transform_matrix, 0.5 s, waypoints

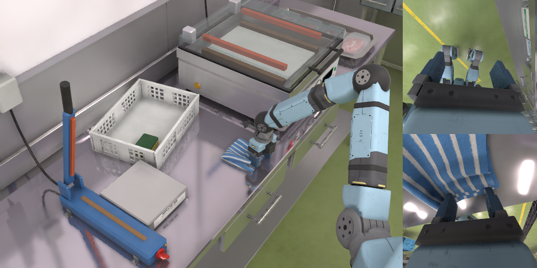R 203 -762 866, 1 2 -100, -83 -55 -2, 59. L 575 -14 1031, 0 0 -100, 0 -100 0, 94. Camera 609 420 2071, -11 -74 -66, -99 15 1
right matrix: 0.553 -0.833 0.013 0.203 -0.833 -0.553 0.016 -0.762 -0.006 -0.020 -1.000 0.866; gripper: 0.059
left matrix: 1.000 0.000 0.000 0.575 0.000 -1.000 0.000 -0.014 0.000 0.000 -1.000 1.031; gripper: 0.094

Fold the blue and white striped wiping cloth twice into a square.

right matrix: 0.553 -0.833 0.014 0.203 -0.833 -0.553 0.021 -0.761 -0.010 -0.023 -1.000 0.889; gripper: 0.064
